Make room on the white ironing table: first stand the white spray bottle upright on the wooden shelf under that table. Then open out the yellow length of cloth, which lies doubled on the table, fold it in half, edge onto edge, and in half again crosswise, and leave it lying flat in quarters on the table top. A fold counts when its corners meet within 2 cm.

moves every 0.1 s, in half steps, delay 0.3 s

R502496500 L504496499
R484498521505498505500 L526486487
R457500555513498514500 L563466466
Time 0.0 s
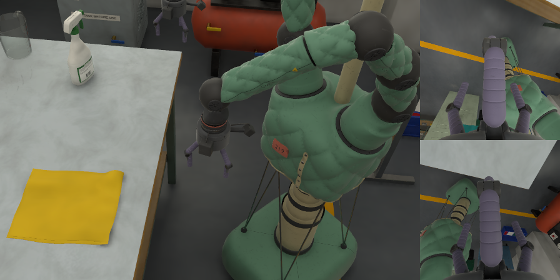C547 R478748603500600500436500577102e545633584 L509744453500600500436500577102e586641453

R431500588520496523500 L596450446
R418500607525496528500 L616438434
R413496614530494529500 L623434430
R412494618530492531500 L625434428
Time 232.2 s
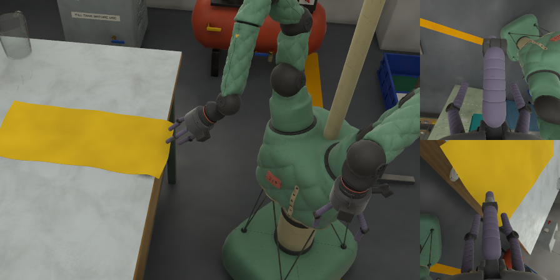C547 R481792516425565509435424506051e545685563 L586746409500600500436500577102e653668462

R448528506
R441522509
R450512507
R471506507500500502500
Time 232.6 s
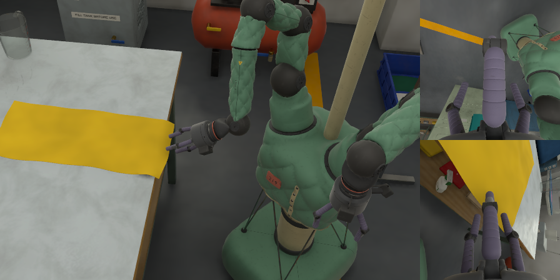C547 R479799516415552509449414505051e540694555 L586746409500600500436500577102e654668462

R489500504
R498498502500500502460
R500498502500500500460
R502498502500500500460
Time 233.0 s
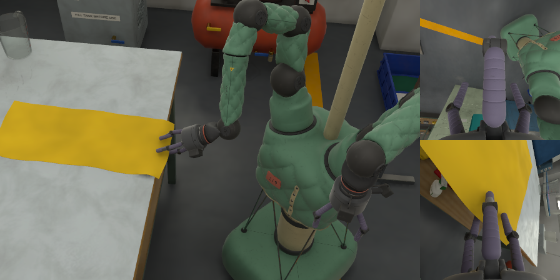C547 R472801517414550509450413505051e537696555 L586746409500600500436500577102e654668462

hold
R502496502500500500463
hold
hold
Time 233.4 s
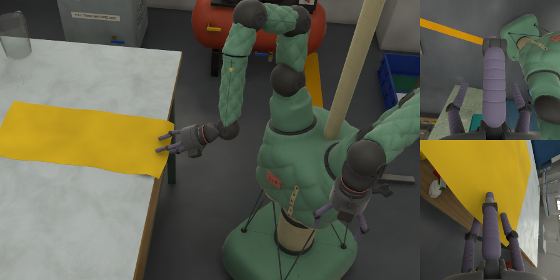C547 R471801517414550509451413505036e537696555 L586746409500600500436500577102e654668462

hold
hold
R498504502500498498497
hold
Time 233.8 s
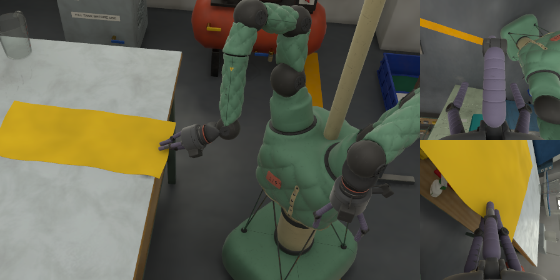C547 R472800517413549509451413505006e537696555 L586746409500600500436500577102e653668462

hold
R501506504502500498506
hold
hold
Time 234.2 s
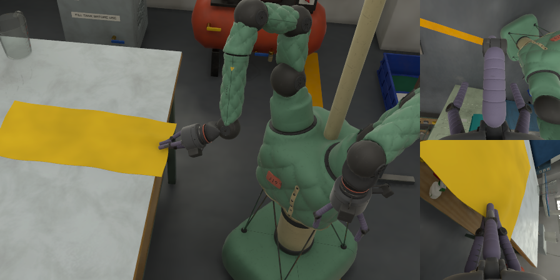C547 R472800516413549508451413506005e537696555 L586746409500600500436500577102e653668462

hold
hold
hold
hold
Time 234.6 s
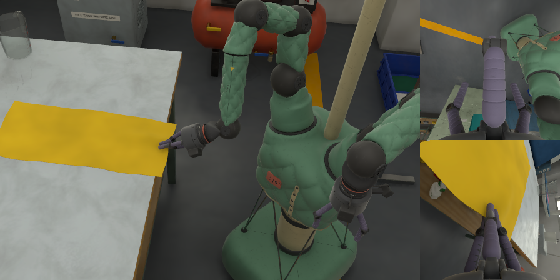C547 R472800516413549508451413505005e537696555 L586746409500600500436500577102e653668462

hold
R535524500502500502500
R566542496503500504500
R578568494501500508500
R569590497503500508508
R536592497501500514500
R520602500501500514500e444610427
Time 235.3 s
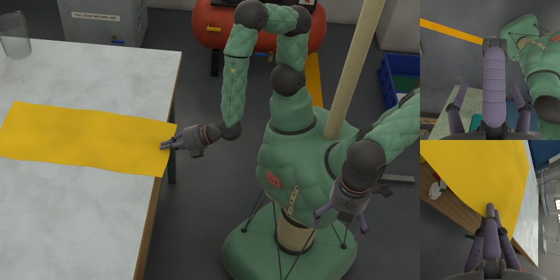C547 R477804516413548509452412505004e537699551 L586746409500600500436500577102e653668462

R513606502501500514500e429618424
R510608500501500514500e432626429
R508610501501498514500
R508610501501498514500
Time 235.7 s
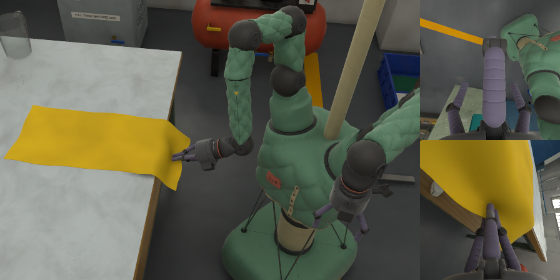C547 R483818516410541510459409504005e529714540 L586746409500600500436500577102e654668462

R508610501501498514500
R508610501503500514500
R508610501503500514500
R508600501502500510500
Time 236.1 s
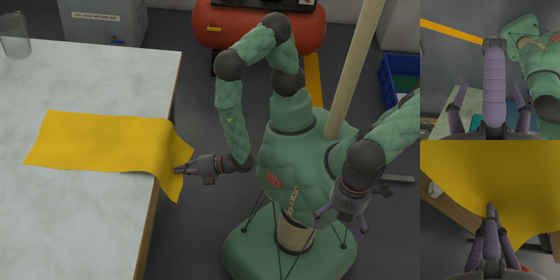C547 R483836515407534510466406504005e522735533 L586746409500600500436500577102e654668462

R508550501499500494500e484546493 Le498498498
R508492501496498476500e482448499
R510442500495498462500
R512418500496500454500
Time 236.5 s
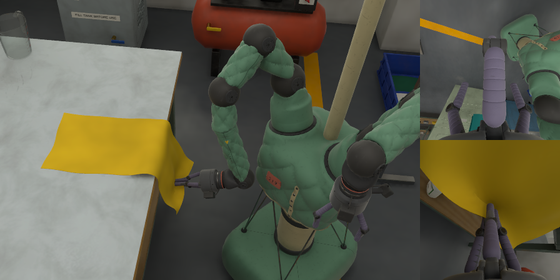C547 R484852515404527510473404503005e520755530 L586746409500600500436500577102e654668462

R513412502495502452500
R513410502495502450500
R511406502495502452500
R509402502495500452500e547334577
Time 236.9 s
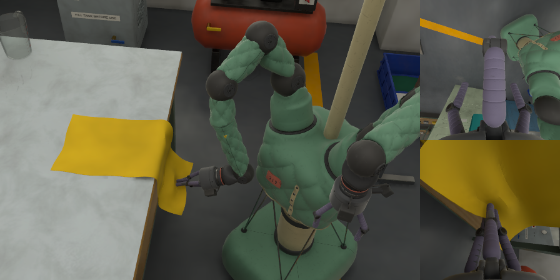C547 R486846515411545509455411504005e519733532 L586746409500600500436500577102e653667462

R504396501495500452500e552342586
R500390502496500454500e553352590
R498386500494500454500
R496384499494500454500
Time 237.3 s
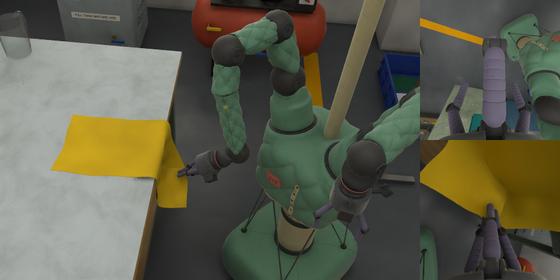C547 R487832515425566508434425506005e525707542 L586746409500600500436500577102e653668462

R494384499494500454500
R492382499494500454500
R491382498494500456500
R493386497494500458500
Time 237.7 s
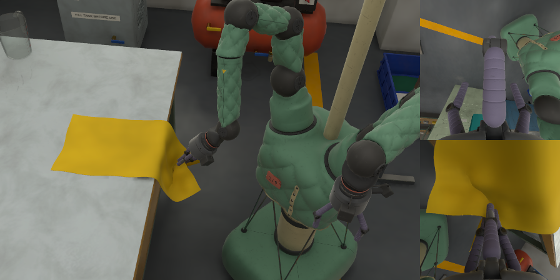C547 R487815516443582507418443508005e532687556 L586746409500600500436500577102e653668462

R497416494494500469500
R499450496
hold
hold
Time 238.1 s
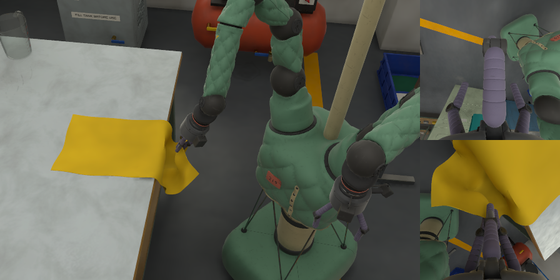C547 R485796516465594505407465510005e537675565 L586746409500600500436500577102e654668462

hold
hold
hold
hold
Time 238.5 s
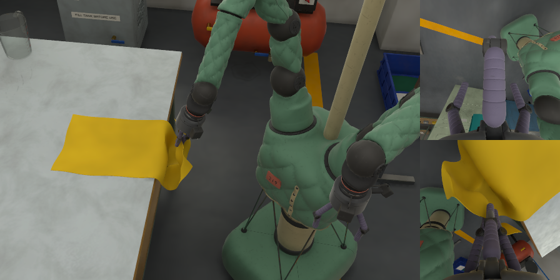C547 R485793515469595504406469510005e538674566 L586746409500600500436500577102e654668462

hold
hold
hold
hold
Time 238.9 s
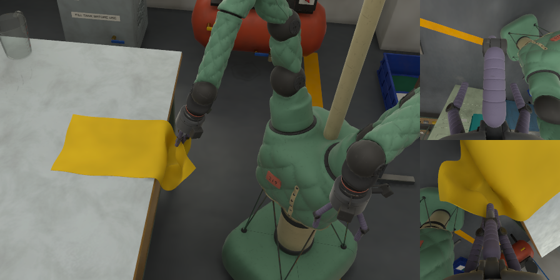C547 R485793515469595504406469510005e538674566 L586746409500600500436500577102e654668462

hold
hold
hold
hold
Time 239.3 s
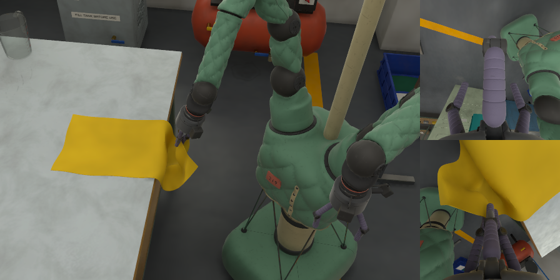C547 R485793515469595504406469510005e538674566 L586746409500600500436500577102e654668462

hold
hold
hold
hold
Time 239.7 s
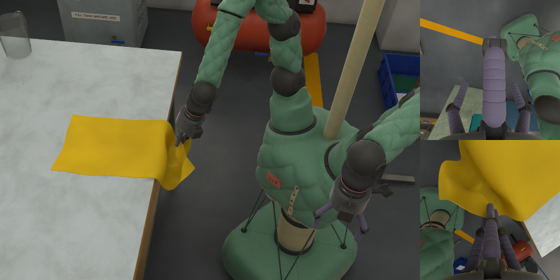C547 R485793515469595504406469510005e538674566 L586746409500600500436500577102e654668462

hold
hold
hold
hold
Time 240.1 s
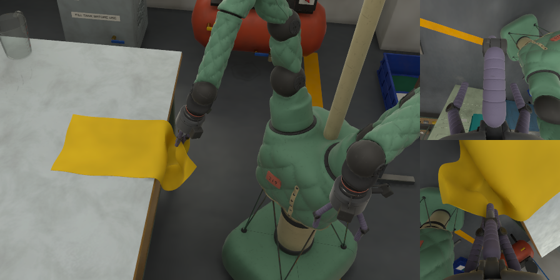C547 R485793515469595504406469510005e538674566 L586746409500600500436500577102e654668462

hold
hold
hold
hold
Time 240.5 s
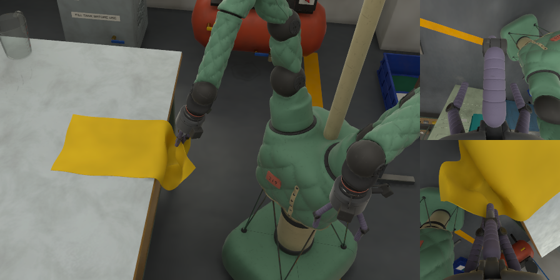C547 R485793515469595504406469510005e538674566 L586746409500600500436500577102e654668462

hold
hold
hold
hold
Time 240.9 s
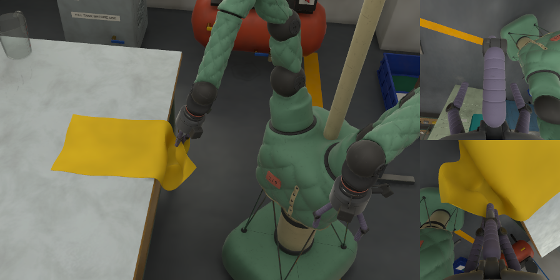C547 R485793515469595504406469510005e538674566 L586746409500600500436500577102e654668462

hold
hold
hold
R480470504499500486500
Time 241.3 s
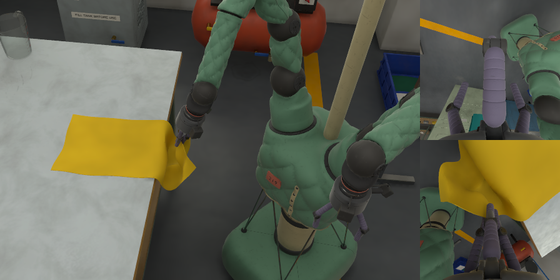C547 R485793515469595504406469510005e538674566 L586746409500600500436500577102e654668462

R458442506497500472500
R430430505495500462500
R415440501495498460500
R400460500493498465500
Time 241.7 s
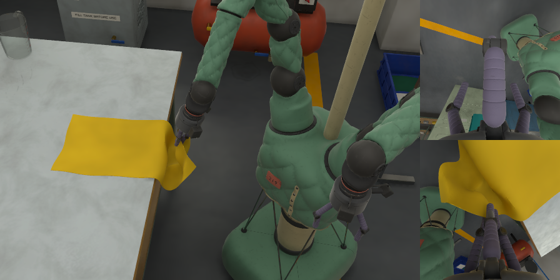C547 R483790516474596504404473510005e537673566 L586746409500600500436500577102e654668462

R390474500495498470500
R386484501495500474500
R383488503498500476500
R383490503498500476500
